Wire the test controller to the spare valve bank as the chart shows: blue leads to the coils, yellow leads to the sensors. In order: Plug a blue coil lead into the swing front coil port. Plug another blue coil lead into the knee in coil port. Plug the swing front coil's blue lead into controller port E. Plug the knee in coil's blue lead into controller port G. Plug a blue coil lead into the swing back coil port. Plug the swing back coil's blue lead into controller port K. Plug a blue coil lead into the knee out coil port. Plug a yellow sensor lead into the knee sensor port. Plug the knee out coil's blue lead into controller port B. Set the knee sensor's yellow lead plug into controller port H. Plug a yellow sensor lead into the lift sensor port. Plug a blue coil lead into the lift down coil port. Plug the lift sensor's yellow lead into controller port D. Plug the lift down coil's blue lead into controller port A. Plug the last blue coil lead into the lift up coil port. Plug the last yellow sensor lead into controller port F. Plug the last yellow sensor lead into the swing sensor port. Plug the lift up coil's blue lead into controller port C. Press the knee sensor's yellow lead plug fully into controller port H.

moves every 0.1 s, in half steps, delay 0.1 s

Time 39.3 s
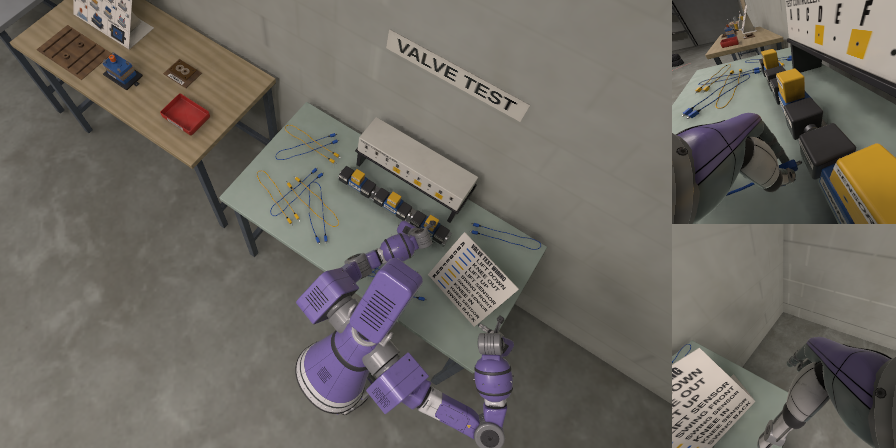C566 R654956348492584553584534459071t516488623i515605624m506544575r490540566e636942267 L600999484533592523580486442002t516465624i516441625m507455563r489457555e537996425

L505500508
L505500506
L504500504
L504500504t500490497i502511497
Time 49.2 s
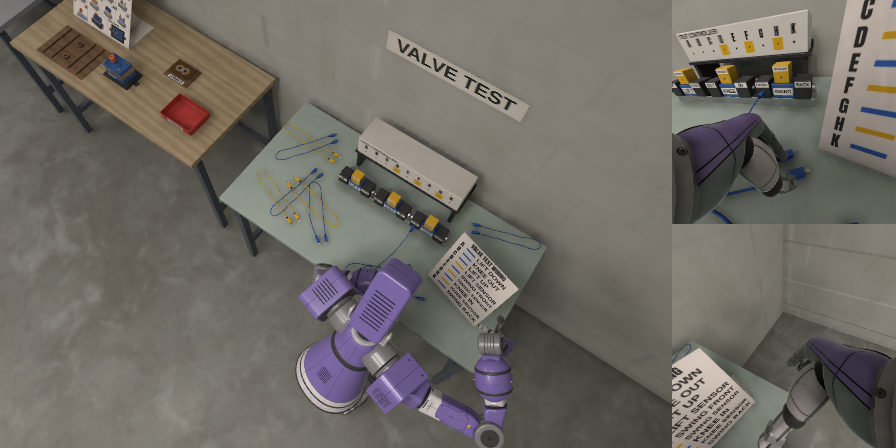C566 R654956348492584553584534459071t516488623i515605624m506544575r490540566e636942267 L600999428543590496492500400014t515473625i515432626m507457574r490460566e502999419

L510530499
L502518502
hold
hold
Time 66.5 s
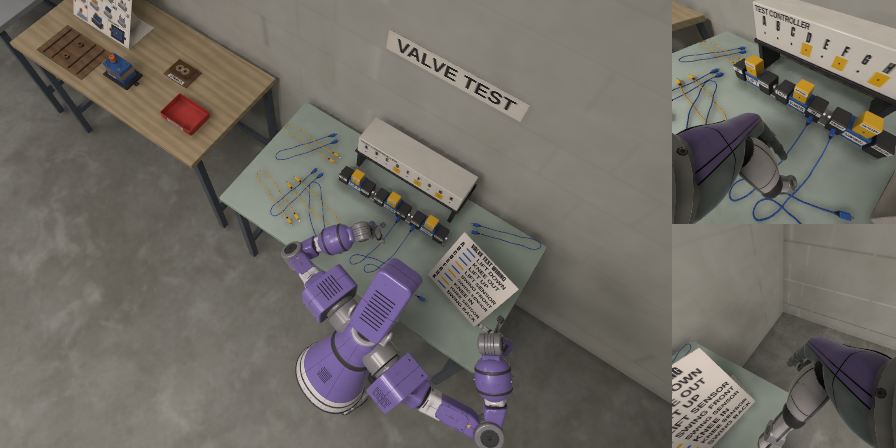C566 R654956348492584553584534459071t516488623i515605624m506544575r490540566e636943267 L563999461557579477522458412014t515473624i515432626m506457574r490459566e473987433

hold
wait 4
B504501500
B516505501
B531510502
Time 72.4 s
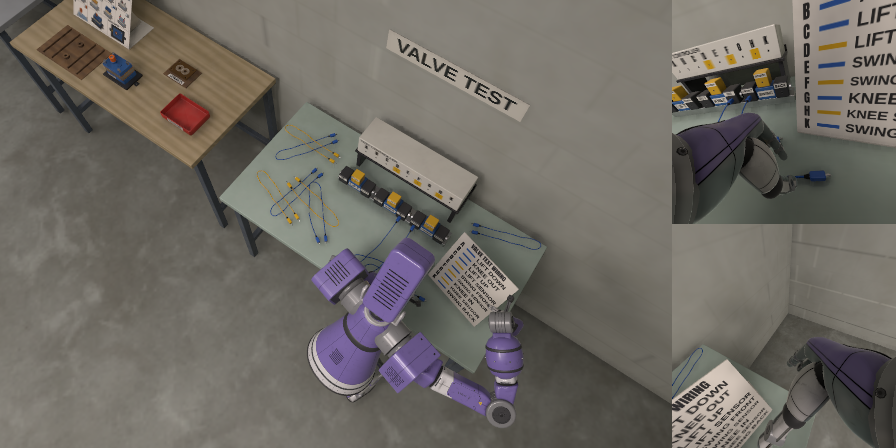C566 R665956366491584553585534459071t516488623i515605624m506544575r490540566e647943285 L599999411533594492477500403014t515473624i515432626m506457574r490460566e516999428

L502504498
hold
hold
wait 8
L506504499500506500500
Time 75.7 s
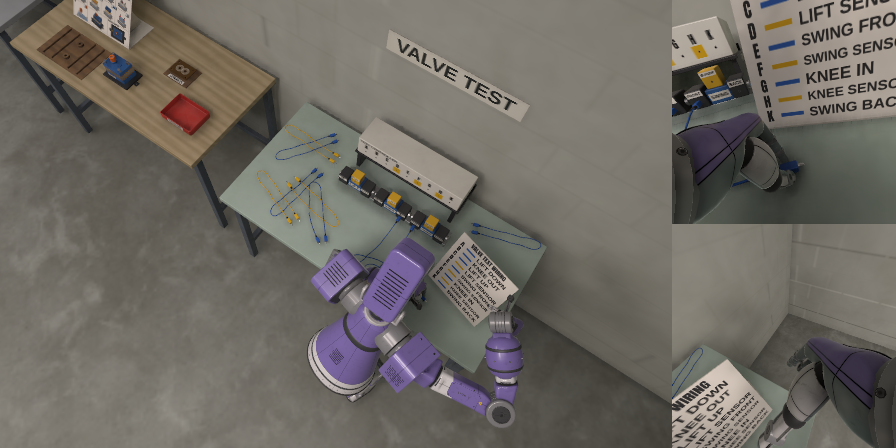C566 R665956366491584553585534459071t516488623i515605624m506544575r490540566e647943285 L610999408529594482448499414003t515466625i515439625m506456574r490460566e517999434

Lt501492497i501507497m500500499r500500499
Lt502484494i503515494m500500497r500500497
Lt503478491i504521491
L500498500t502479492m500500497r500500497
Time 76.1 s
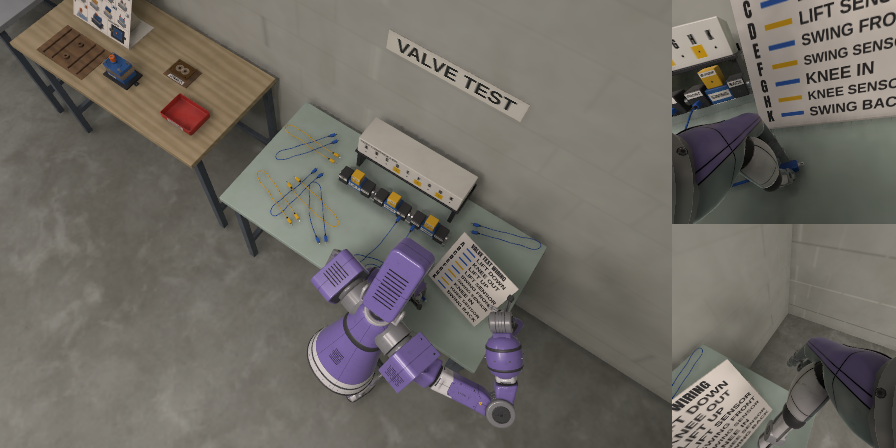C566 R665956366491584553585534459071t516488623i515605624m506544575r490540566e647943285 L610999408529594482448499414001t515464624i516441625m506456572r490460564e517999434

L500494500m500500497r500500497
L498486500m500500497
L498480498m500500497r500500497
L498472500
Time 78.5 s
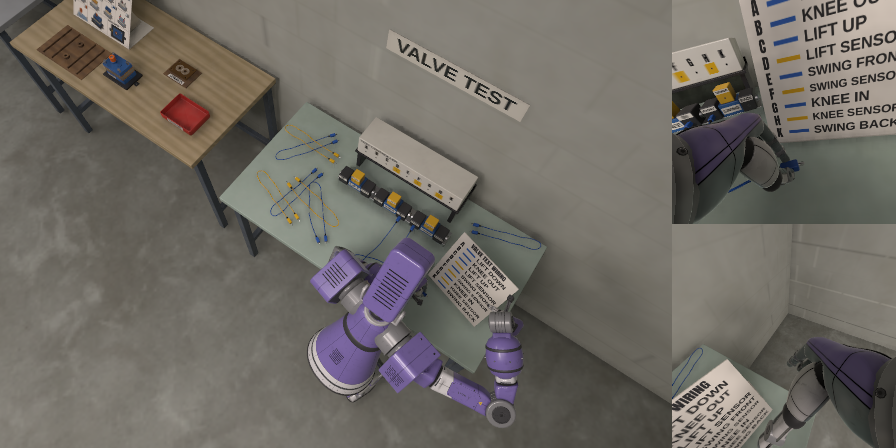C566 R665956366491584553585534459071t516488623i515605624m506544575r490540566e647943285 L608999409529594482448499414001t516464624i517441625m506455563r489457556e519999437

hold
hold
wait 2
L498484504500498500500
L497466512500494500500
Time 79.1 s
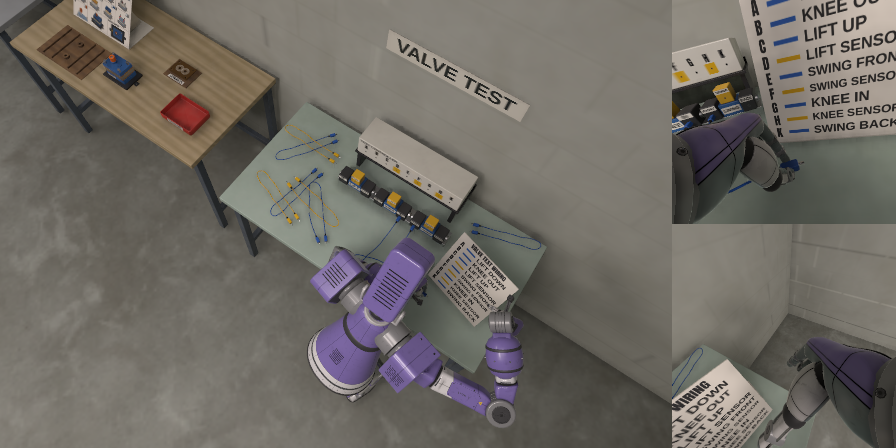C566 R665956366491584553585534459071t516488623i515605624m506544575r490540566e647943285 L608999409529594482448499414001t516464624i517441625m506455563r489457556e519999437

L492444535498484502500
L484430560494474505500e516484520
L478424579492466505500e515480529
L473426591490460505500e513480527
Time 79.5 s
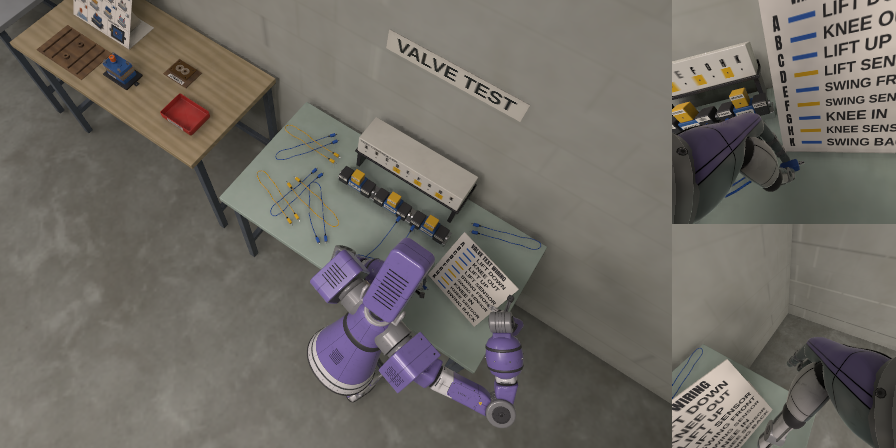C566 R665956366491584553585534459071t516488623i515605624m506544575r490540566e647942285 L606999416530594483458497409001t517464624i517441625m507455563r489457556e522999439

L473438591490458503500e513450563
L477448587490460503500e508400610
L476454593490460503500e496384611
L471456604488454503500e478400579
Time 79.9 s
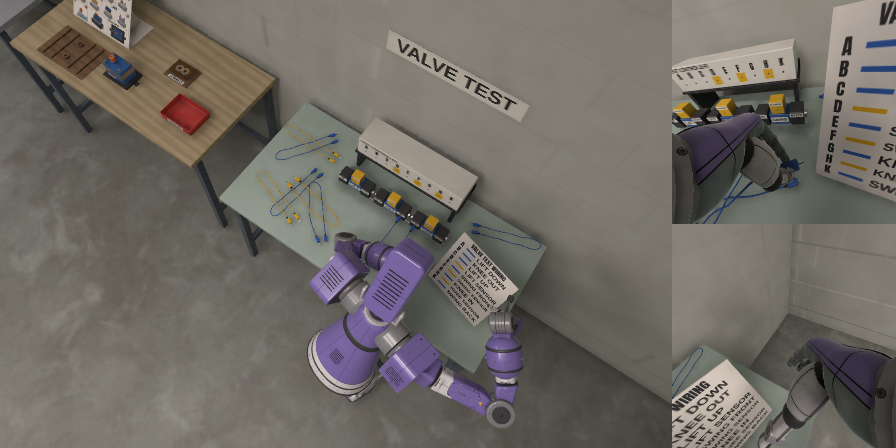C566 R665956365491584553585534459071t516488623i515605624m506544575r490540566e647943285 L601999434533593485485490402001t517464624i517441625m507455563r489457556e524994452

L467462610488452503500e464414558
L470466612488452501500e457410551
L470472616488450499500e454406545
L470476614488450497500e455420531
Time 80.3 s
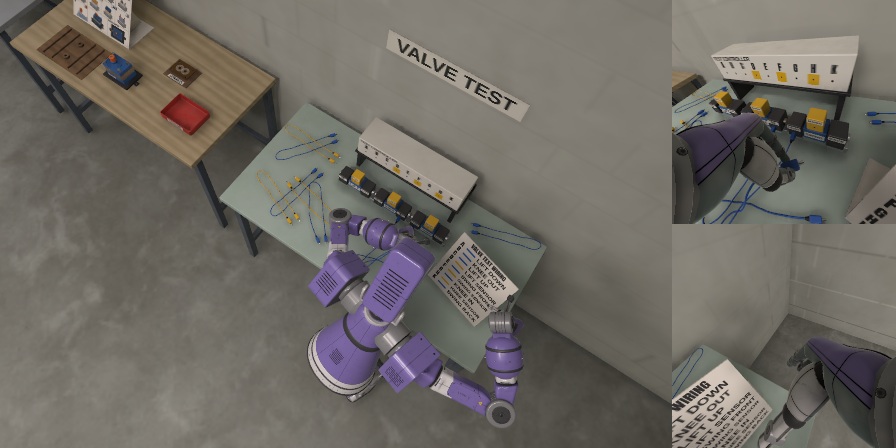C566 R665956366491584553585534459071t516488623i515605624m506544575r490540566e647942285 L595999457536593489518482403001t517464624i517441625m507455563r489457556e517974467

L470480616487450495500e461448516
L474486615489452495500e475472507
L480496613489454495500e488488503
L482504615491452495500e498494502
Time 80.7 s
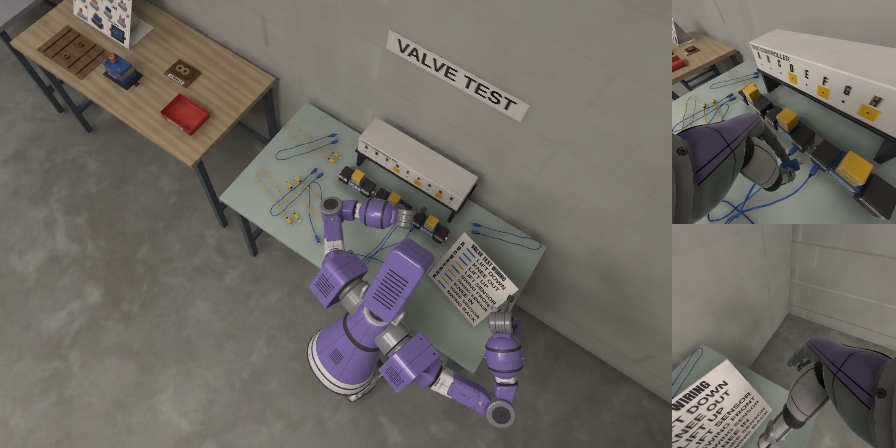C566 R665956366491584553585534459071t516488623i515605624m506544575r490540566e647942285 L589997481541591494550472418001t517464624i517441625m507455563r489457556e509962471

L484514616491452493500
L485520620493454493500
L490526616495458492500
L498528611497462492500
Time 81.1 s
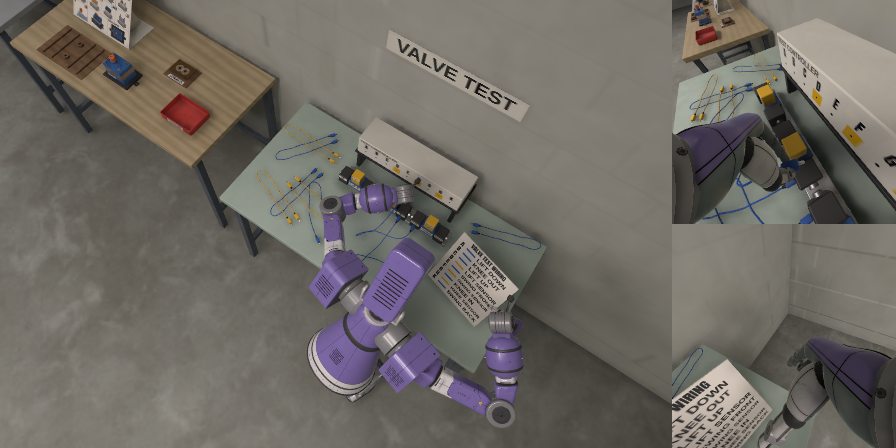C566 R665956366491584553585534459071t516488623i515605624m506544575r490540566e647942285 L585999506546589502573464442001t517464624i517441625m507455563r489457556e510961471

L505524590497472494500
L512518557500486498500
L516512535502494500500
L514506521
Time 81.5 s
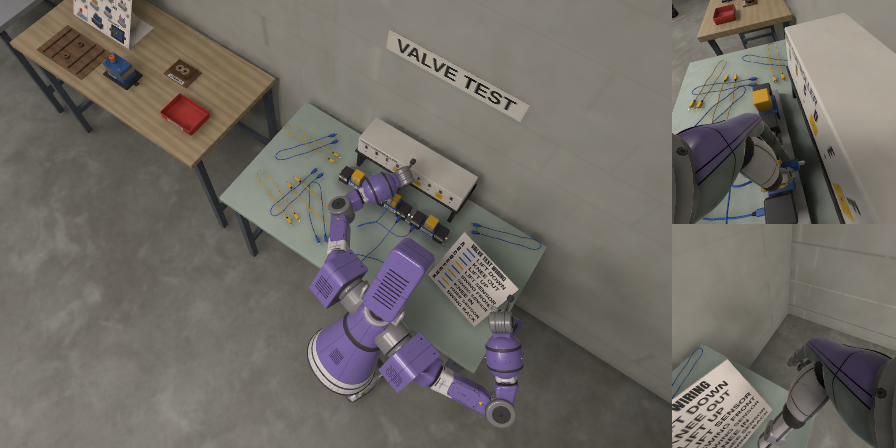C566 R665956366491584553585534459071t516488623i515605624m506544575r490540566e647942285 L586999525549587509582459460001t517464624i517441625m507455563r489457556e520962471

L514500515
L511500511502500500500
L509502507
L507502507
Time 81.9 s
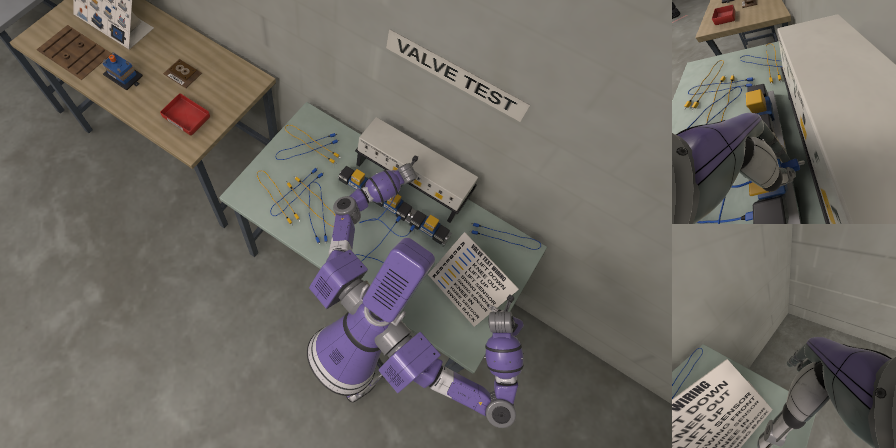C566 R665956366491584553585534459071t516488623i515605624m506544575r490540566e647942285 L588999529548587510582459460001t517464624i517441625m506455563r489457556e524962471

hold
hold
hold
hold
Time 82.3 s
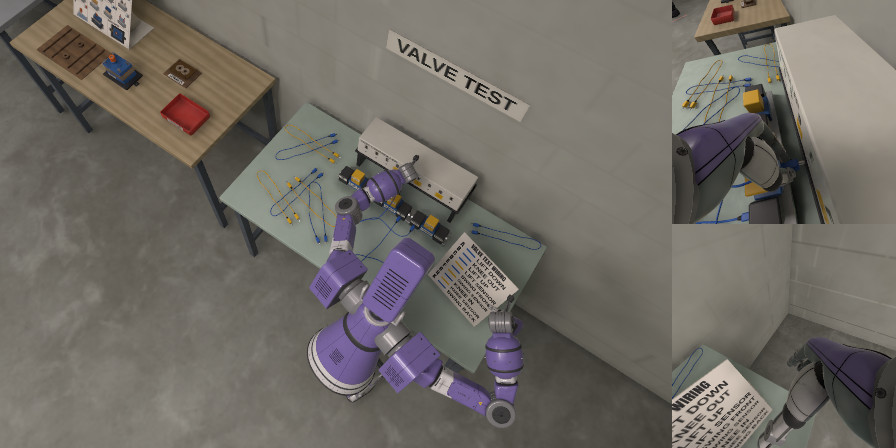C566 R665956366491584553585534459071t516488623i515605624m506544575r490540566e647943285 L589999530548587511582459460001t517464624i517441625m507455563r489457556e526962471

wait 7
L500504502504504498500
L500508502508510495500
L500506502506510495500
L500502504504506498500
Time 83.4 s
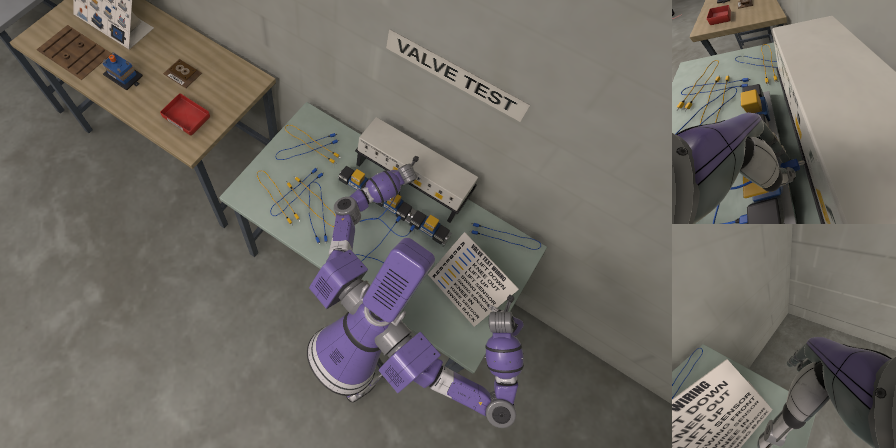C566 R665956366491584553585534459071t516488623i515605624m506544575r490540566e647943285 L589999530550586512580459456001t517464624i517441625m507455563r489457556e524962471

L505500506
L505500508
L505498508
L505500506
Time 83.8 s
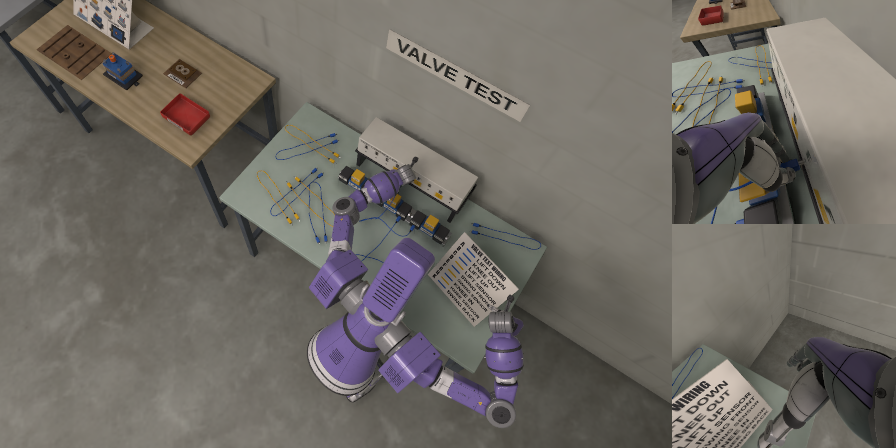C566 R665956366491584553585534459071t516488623i515605624m506544575r490540566e647942285 L590999531551585512578459453001t517464624i517441625m507455563r489457556e524963471

L504500504
L504500504
hold
hold
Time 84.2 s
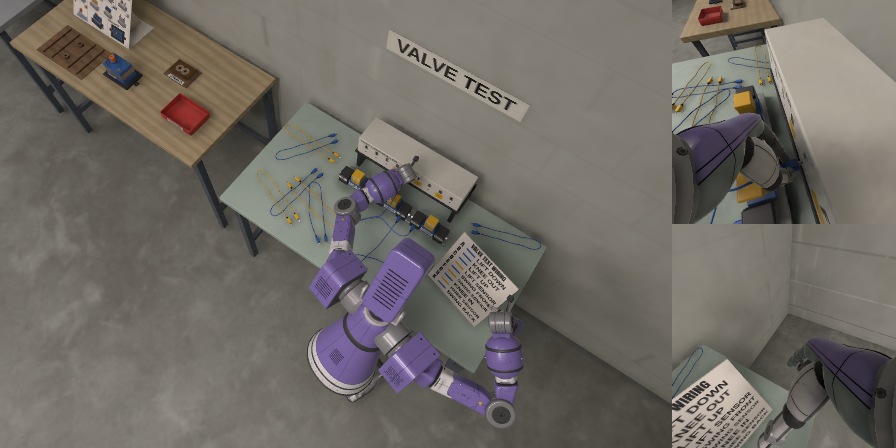C566 R665956366491584553585534459071t516488623i515605624m506544575r490540566e647942285 L590999532551585511578459453001t517464624i517441625m507455563r489457556e525962471

Lt504481493i503521491
hold
hold
Li497522490
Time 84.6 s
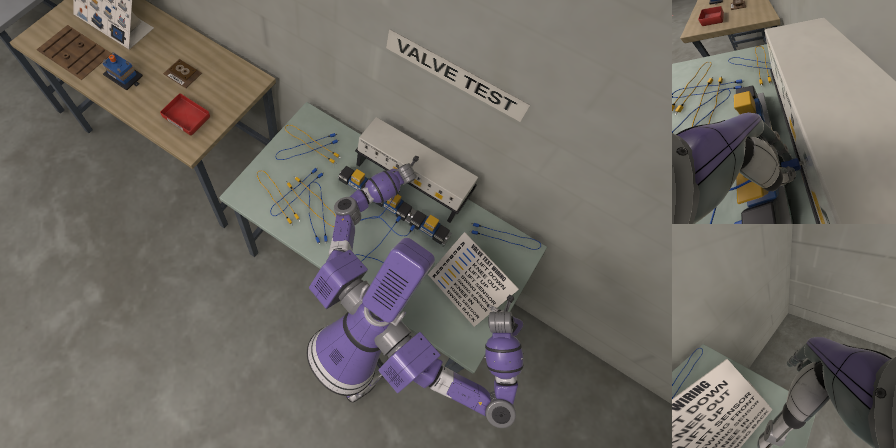C566 R665956366491584553585534459071t516488623i515605624m506544575r490540566e647943285 L590999532551585512579459453000t518463624i523441625m506455563r489457556e525962471

hold
hold
Li502521491
hold
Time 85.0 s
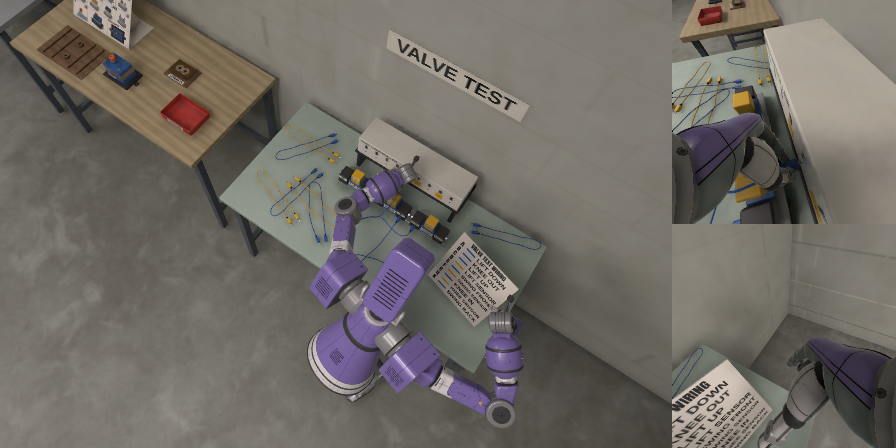C566 R665956366491584553585534459071t516488623i515605624m506544575r490540566e647942285 L591999532551585512578459453001t517464624i516441625m507455563r489457556e525962471

hold
hold
hold
L500500502500498500500t504476490i504523490
L502500502500496500500t504474488i504525488
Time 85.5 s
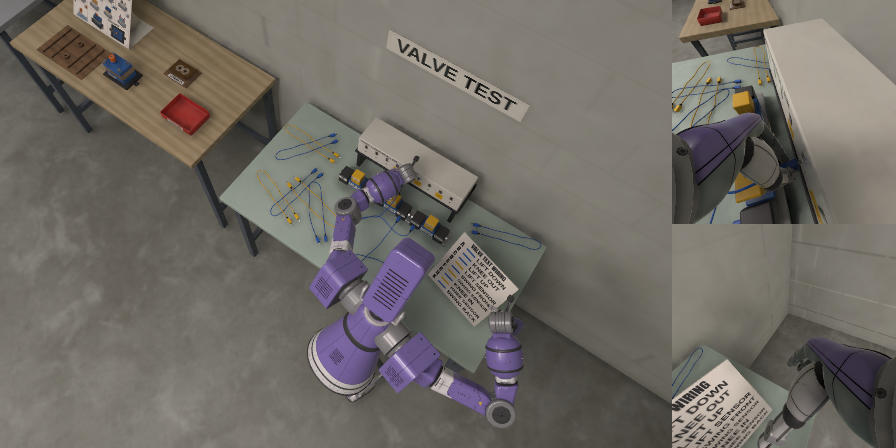C566 R665956366491584553585534459071t516488623i515605624m506544575r490540566e647943285 L591999532551585512578459453001t517464624i516441625m507455563r489457556e525962471

L506500503500494500500i505526488
L509500505500494500500t505474488i504527487
L511498505500494500500
L511500507
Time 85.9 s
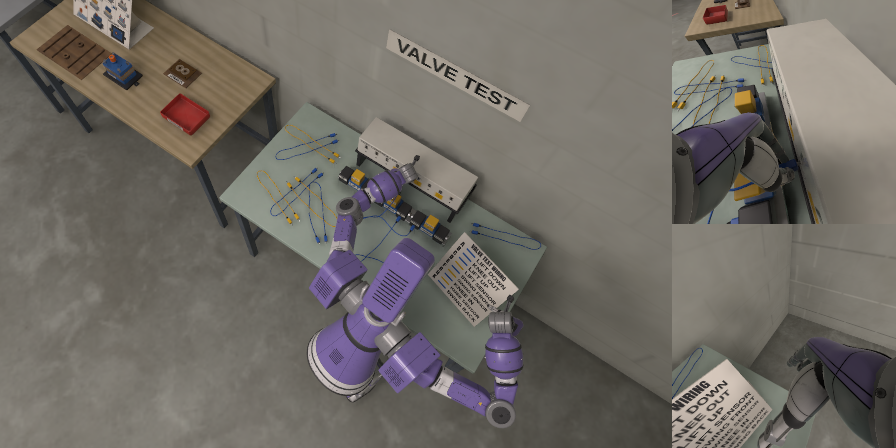C566 R665956365491584553585534459071t516488623i515605624m506544575r490540566e647942285 L591999533551585514580459456000t515463624i516441625m507455563r489457556e527962470

L511502509
L513502511
hold
hold
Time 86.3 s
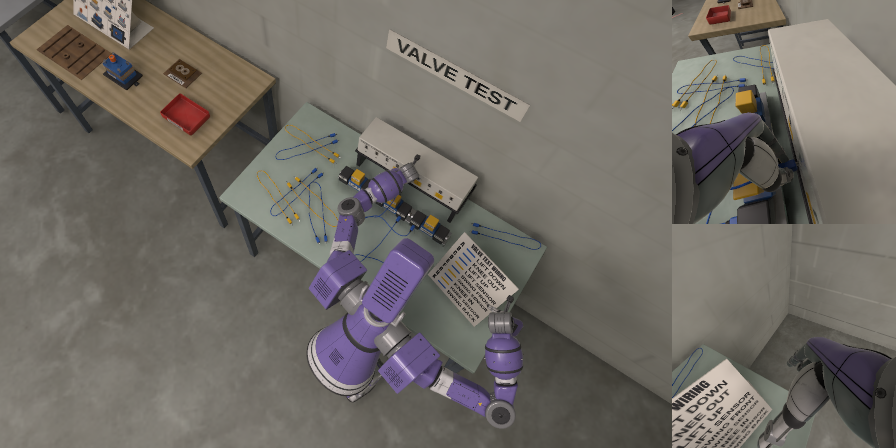C566 R664955365491584553585534459071t516488623i515605624m506544575r490540566e647942285 L591999533550586514581460458000t514463623i516441625m507455563r489457556e529962470

hold
hold
hold
hold
Lt509475489i505527487
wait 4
